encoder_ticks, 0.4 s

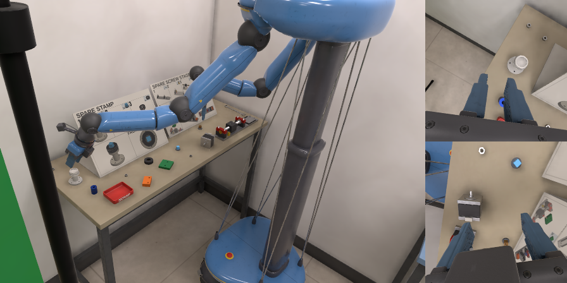R joints -46 25 81 0 -106 -79, 428 142 1022, 0 -1 -100, 83 56 0, 74. L joints 64 37 55 19 -69 138, 429 774 1026, 45 21 -87, 43 -90 0, 27. Torso joints 845. Base. Camera -617 1153 1782, 57 -63 -53, -71 -70 8
1525,2328,2971,2044,842,1154,74,2777,2474,2673,2269,1258,3619,27,845,0,0,2048

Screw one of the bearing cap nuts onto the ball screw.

1525,2328,2971,2044,842,1155,74,2778,2476,2670,2270,1259,3618,27,845,-30,58,1981
